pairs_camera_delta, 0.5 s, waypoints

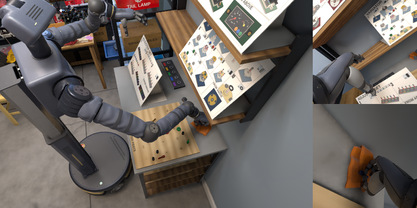R 284 134 1214, 7 76 65, 96 -21 15, 0, tips 17 36 106, 19 54 108, 7 44 67, -10 41 60, -21 40 54. L -106 -399 1016, 40 46 79, -89 41 21, 96, tips 15 12 123, 21 -106 124, 4 -106 125, -13 -107 122, -28 -104 102. Base. Camera 1082, -1 -58 -81

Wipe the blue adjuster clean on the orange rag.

R: position x=+8 y=+8 z=+15 rotation rx=+0.0 ry=+0.7 rz=+0.1 thumb thumb_x=+0 thumb_y=+2 thumb_z=-1 index index_x=+0 index_y=-3 index_z=-2 middle middle_x=+0 middle_y=+0 middle_z=+0 ring ring_x=+0 ring_y=+0 ring_z=+0 little little_x=+0 little_y=+1 little_z=-1 | L: position x=+0 y=+0 z=+0 | base forward=+0 left=+0 turn_left=+0.0
